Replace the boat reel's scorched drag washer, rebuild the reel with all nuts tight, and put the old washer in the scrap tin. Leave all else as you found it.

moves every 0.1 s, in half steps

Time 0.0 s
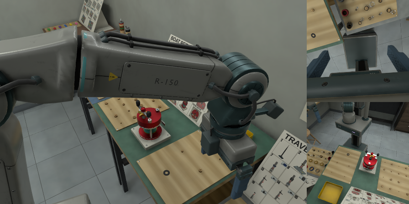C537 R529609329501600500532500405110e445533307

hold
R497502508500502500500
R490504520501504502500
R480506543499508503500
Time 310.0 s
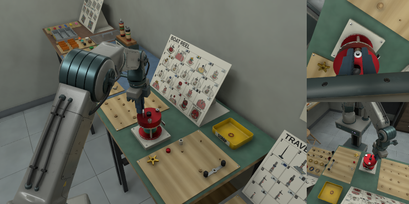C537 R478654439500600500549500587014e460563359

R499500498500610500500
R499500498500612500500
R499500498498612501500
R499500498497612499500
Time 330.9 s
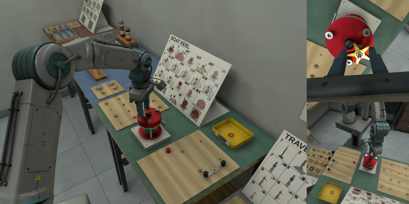C537 R482650431500600501448501415041e437558362

R501506497498616501500
R501506497498616501500
R500506496498608501500
R501506497498570501500
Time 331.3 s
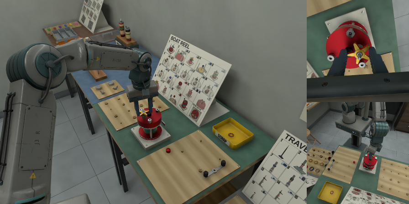C537 R482650430500600501403501477041e432560364

R499506498498530501500
hold
hold
R500506500498500501520
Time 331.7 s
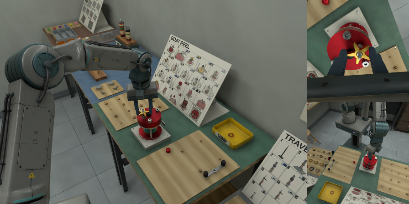C537 R482650430501600501400501490041e431561364

hold
hold
hold
R499498498500492500500
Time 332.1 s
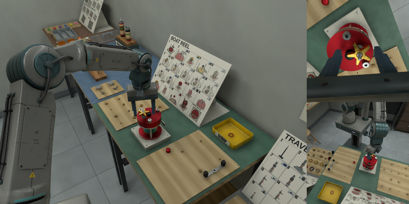C537 R482651430500600500400500490061e431561365

R501496502500456500500e508498498
R502494504501418502500
R500494504501396502500
R498498501500392500500
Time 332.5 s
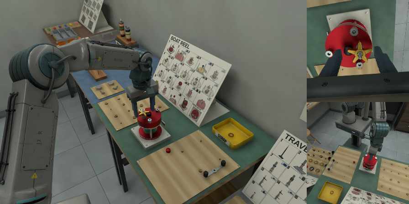C537 R483650430500600500416500445061e434560363

R496500502500390500500
R496500502500390500500
R500500500501392502500
R497498499501392502500
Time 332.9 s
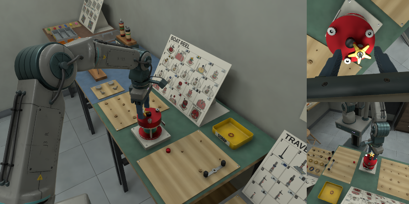C537 R482650431500600500478500402061e440558361

R497500499500392500500e520496491
R497500499500390500500
R497500499500390500500
R499498498501392502500
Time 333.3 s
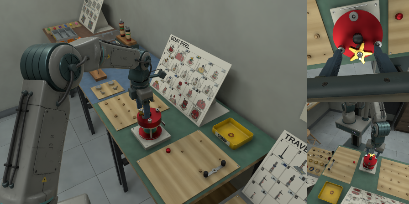C537 R481650431500600500553500415061e445557358

R498500496501392502500
R498500496500392500500
R500500496500390500500
R501500497500390500500
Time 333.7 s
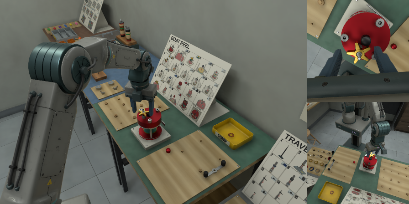C537 R481650430500600500597500476061e450556355

R501500497500392500500e521498492
R501500497500392500500
R501500497501390502500
R501500497501390502500
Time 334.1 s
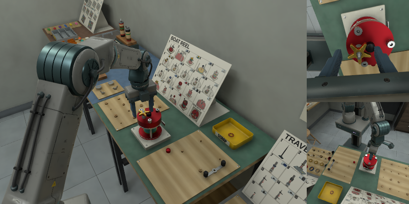C537 R481650430500600500586500551061e455556353

R503500496500392500500
R501498497500392500500
R502500499500392500500
R503500501501390502500
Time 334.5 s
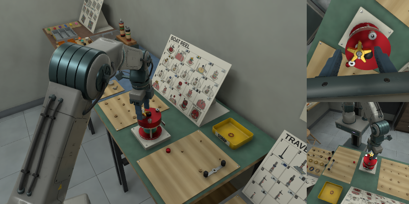C537 R482650429500600500527500596061e461556351

R502500499501390502500
R504498500500398500500e522506494
R502500499500434500500
hold
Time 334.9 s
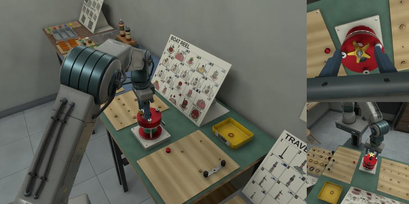C537 R482649429500600500461500592061e466557350

hold
hold
R500498500500500500460
R500498500500500500460
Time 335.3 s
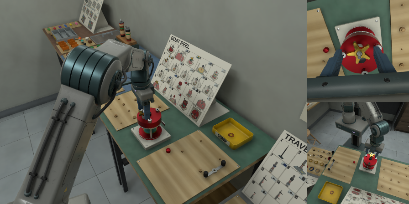C537 R482650429500600500460500591043e466557350

R500500500500500500460
R500500500500500500490
R500500500500508500490
R500500500500544500490
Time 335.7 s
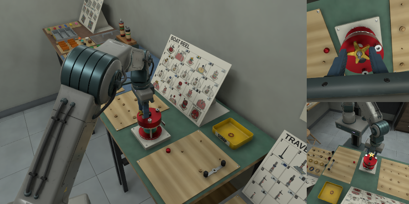C537 R482650429500600500464500593041e466557350

R499500498500582500500
R497500499499604498500
R497500499499608498500
R497500499499610498500
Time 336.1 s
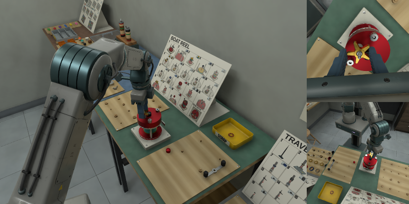C537 R482650429500600500534500594041e461556351

R498500501499610498500
R498500501497610499500
R498500501497608499500
R498500501497608499500
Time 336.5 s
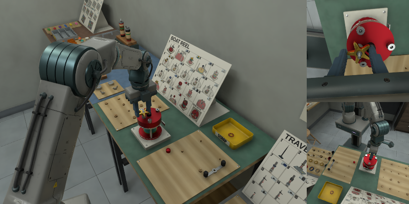C537 R481650430500600501590500543041e456555353

R499500503497608499500e466502516
R499500503497610499500
R499500503497610499500
R501500502499610498500
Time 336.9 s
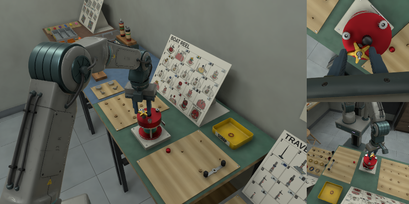C537 R481650430499600500595501467041e450556356

R501500502499608498500
R501500502499608498500
R503500501497608499500
R503500501497610499500
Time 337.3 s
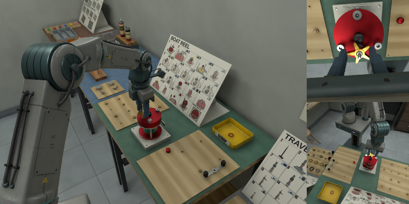C537 R481650431499600501545501411041e445556358

R503500501497610499500
R503500501497608499500
R504500500497608499500e469512519
R504500498496610500500
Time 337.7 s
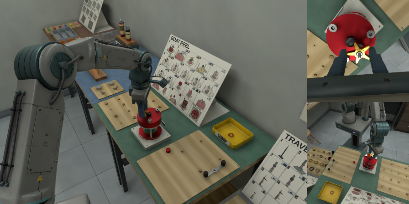C537 R482650431500600502470501405041e440558360

R504500498496610500500
R504500498496608500500
R504500498497608499500
R501500497497610499500
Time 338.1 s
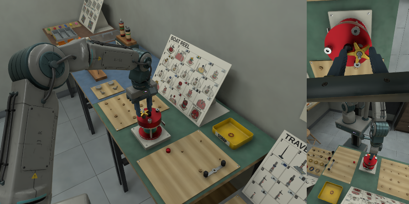C537 R482650430500600501412501453041e434560363

R501500497498602501500
R501500497498566501500
R500500500498526501500
R500500500
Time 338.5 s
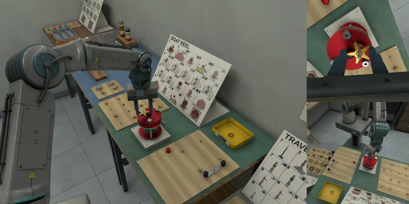C537 R482650430500600501401500490041e431561365

hold
R500500500498500501520
hold
hold
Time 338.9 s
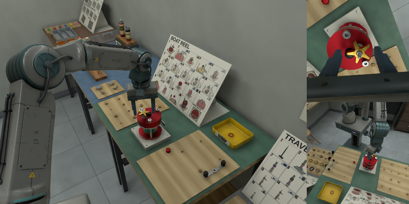C537 R482650430500600500400500490061e431561365

hold
R501500497500492500500
R500500500500458500500
R500500500501418502500
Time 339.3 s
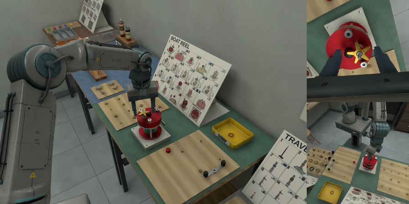C537 R482650430500600500404500471061e432561365

R501500502501396502500e522492490
R500500500500390500500
R496498502500390500500
R498498501501390502500
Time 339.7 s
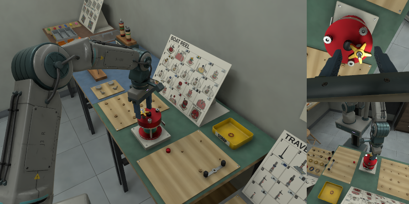C537 R482650431500600500452500413061e436559362

R500500500501392502500
R498500501500392500500
R496498500500392500500
R497500499501390502500
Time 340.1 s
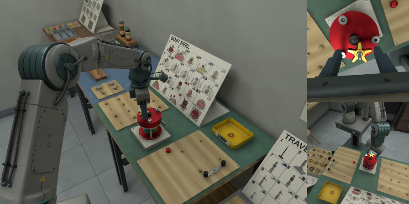C537 R482650431500600500526500403061e442557360

R499500498501390502500
R499500498500392500500
R496498497500392500500
R496500497501392502500e520496491
